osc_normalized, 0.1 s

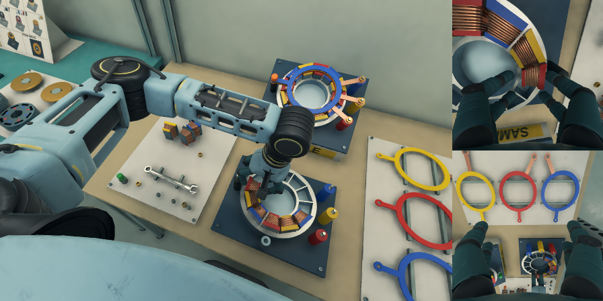R 413 -343 1130, 0 0 -100, -100 0 0, 112, tips 19 -66 131, 19 66 131, -19 66 131, -19 -66 131. L 370 33 944, 1 15 -99, 0 99 15, 44, tips 19 32 131, 19 -28 131, -19 -27 131, -19 27 131. Base. Camera 119 19 1443, 51 21 -83, 38 -93 -1

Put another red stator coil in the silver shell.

[0.000, 0.000, 0.000, 0.000, 0.000, 0.000, -1.00, 0.000, 0.000, 0.000, 0.000, 0.000, 0.000, 0.000, 0.000, 0.000, 0.000, 0.000, 0.000, -0.001, 0.000, 0.019, 0.000, 0.000, 0.000, -0.10, 0.000, 0.012, -0.001, 0.000, 0.000, 0.000, 0.000, 0.000, 0.000, 0.000, 0.000, 0.000, 0.000, 0.000, 0.000]
